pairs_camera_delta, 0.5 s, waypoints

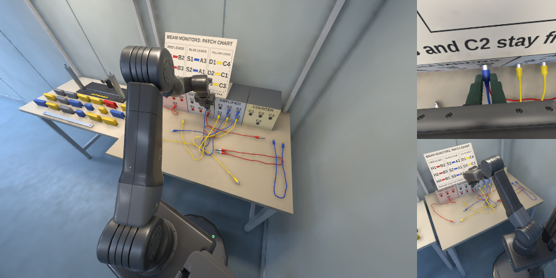R -8 -202 913, 13 29 95, 95 24 -20, 13. Base. Head -57 50. Camera 1531, 0 -64 -77

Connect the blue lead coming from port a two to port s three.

position x=+0 y=+0 z=+0 rotation rx=+0.3 ry=+0.1 rz=-0.1 grip=+17 | base forward=+0 left=+0 turn_left=+0.0
